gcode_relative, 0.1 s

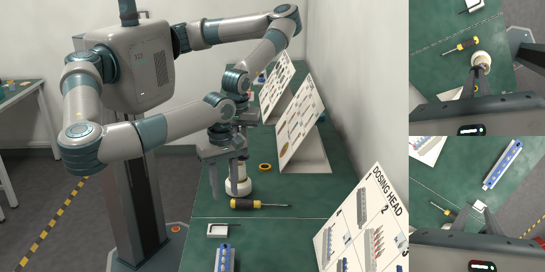R 562 -206 168, 0 0 -100, -55 -84 0, 44. L 478 20 167, -3 10 -99, -96 -29 0, 12. Base. Camera 1086 -921 780, -57 70 -44, 80 60 -9

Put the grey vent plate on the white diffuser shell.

T2 G91 G1 X-2.9 Y0.4 Z-1.9 A0.0 B0.0 C0.0 S0.4
